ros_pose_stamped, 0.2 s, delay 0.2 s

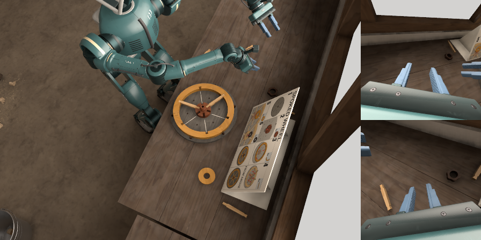R 587 230 893, 32 54 -78, 86 -51 0, 28. L 555 405 938, 81 -13 -58, -16 -99 0, 46. Base. Camera 991 -520 2081, -37 25 -90, 74 66 -12
right_pose: {position: {x: 0.5868, y: 0.2298, z: 0.8932}, orientation: {x: -0.820, y: -0.466, z: -0.289, w: 0.166}}
right_gripper: {position: 0.0276}
left_pose: {position: {x: 0.5551, y: 0.4046, z: 0.9375}, orientation: {x: 0.885, y: -0.073, z: 0.458, w: 0.036}}
left_gripper: {position: 0.0456}
base: {forward: 0.0000, left: 0.0000, turn_left: 0.000}

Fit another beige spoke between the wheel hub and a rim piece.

right_pose: {position: {x: 0.5869, y: 0.2295, z: 0.8933}, orientation: {x: -0.820, y: -0.466, z: -0.289, w: 0.166}}
left_pose: {position: {x: 0.5551, y: 0.4042, z: 0.9377}, orientation: {x: 0.885, y: -0.073, z: 0.458, w: 0.036}}
base: {forward: -0.0016, left: 0.0174, turn_left: -0.014}
